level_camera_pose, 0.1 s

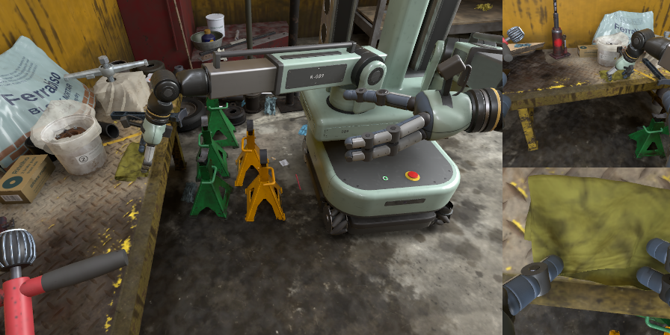R -327 557 640, -43 90 -10, -22 0 98, 65, tips 0 -28 146, 12 58 146, -12 50 141. L 147 264 388, -96 18 20, 20 0 98, 126, tips 0 75 145, 12 -74 147, -12 -74 147. Camera 1024, -3 68 73, 100 4 0
R418639410457590490478500598065t500500500i500500500m500500500 L537566347404518520520500598126t500500500i500500500m500500500

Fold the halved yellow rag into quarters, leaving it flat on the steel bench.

R417641410457590493483499598068t500498501m500501500
